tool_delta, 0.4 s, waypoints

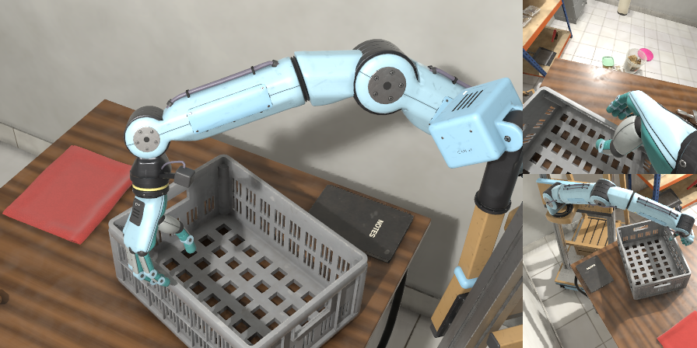R -131 985 854, 47 88 3, -62 36 -70, 54, tips 15 12 124, 21 82 126, 4 82 125, -12 82 121, -27 84 109. Camera 1935, 1 67 74, 100 -2 0

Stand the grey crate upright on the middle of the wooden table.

R496506514500500500494t500505500i500497500m500499500r500495500l500495500
